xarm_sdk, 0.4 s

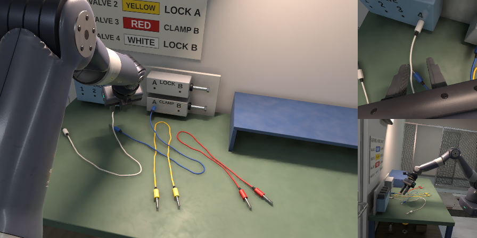R 729 98 90, 48 35 -81, 61 -79 1, 34. Base. Camera 33 -210 555, 82 13 -56, 19 -98 6
arm.set_servo_cartesian([729.1, 97.6, 89.9, 179.2, -36.3, 38.1])
arm.set_gripper_position(265)
base.move(0.0, 0.0, 0.0)

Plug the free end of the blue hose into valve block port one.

arm.set_servo_cartesian([707.8, 80.3, 83.6, 179.2, -36.3, 55.3])
